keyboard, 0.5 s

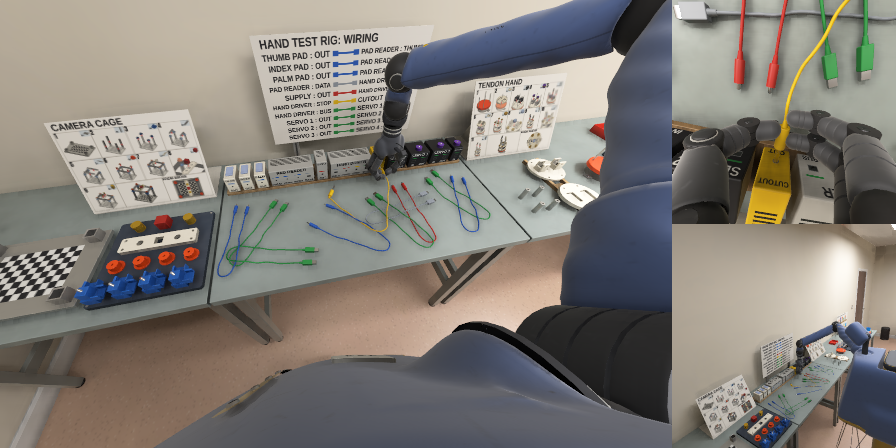R 186 582 693, 1 100 -1, -93 1 -37, 5, tips 0 -15 158, 15 12 160, -15 13 160. Base. Head -12 52. Camera 618, 0 79 61, 100 0 0

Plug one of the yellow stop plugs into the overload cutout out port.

> a1 w5 x5
